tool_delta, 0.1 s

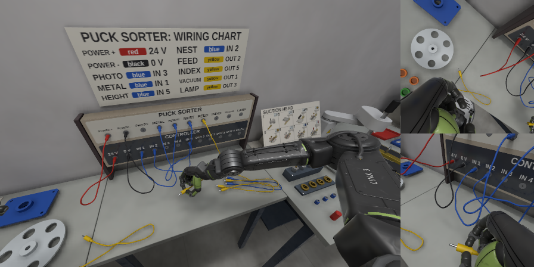R -56 485 297, -39 85 -37, -61 6 79, 1, tips 18 34 106, 19 56 108, 6 45 63, -10 42 56, -22 42 51. L -381 281 137, 85 49 21, 53 -82 -23, 14, tips 17 -26 106, 17 -68 108, 7 -44 74, -10 -40 66, -21 -39 59. Base. Head -17 36. Camera 608, 0 59 81, 100 0 0

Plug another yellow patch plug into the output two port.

R527506443496501519499t501514493i503487492m500500501r500501499l500500500 L500500500t500500499i500500500m500500500r500500499l500500500 B500500500
